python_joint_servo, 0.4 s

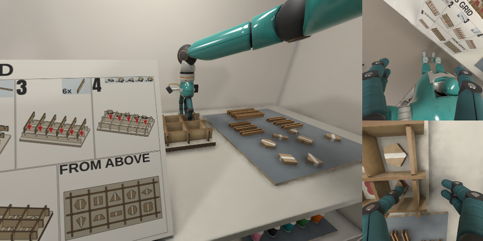R joints 66 74 -62 75 88 -76 50, 514 -451 46, 0 0 -100, 83 -55 0, 76, tips 0 -48 145, 12 45 147, -12 45 146. L joints 119 65 -52 107 -54 116 -8, 338 154 454, 0 0 -100, 0 -100 0, 126, tips 0 75 145, 12 -74 147, -12 -74 147. Torso joints 463. Base. Head -46 25. Camera 171 -66 263, 63 -65 -42, -72 -70 0
right.servo_j([1.151, 1.284, -1.087, 1.314, 1.543, -1.333, 0.870])
right.gripper.move(0.076)
right.move_thumb(0.000, -0.048, 0.145)
right.move_index(0.012, 0.045, 0.147)
right.move_middle(-0.012, 0.045, 0.146)
left.servo_j([2.085, 1.137, -0.905, 1.870, -0.934, 2.016, -0.139])
left.gripper.move(0.126)
left.move_thumb(0.000, 0.075, 0.145)
left.move_index(0.012, -0.074, 0.147)
left.move_middle(-0.012, -0.074, 0.147)
torso.move(0.463)
base.move(0.000, 0.000, 0.000)
head.move(-0.798, 0.438)

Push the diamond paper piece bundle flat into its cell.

right.servo_j([1.163, 1.278, -1.083, 1.288, 1.543, -1.344, 0.852])
right.gripper.move(0.093)
right.move_thumb(0.000, -0.058, 0.146)
right.move_index(0.012, 0.057, 0.147)
right.move_middle(-0.012, 0.057, 0.147)
head.move(-0.797, 0.437)
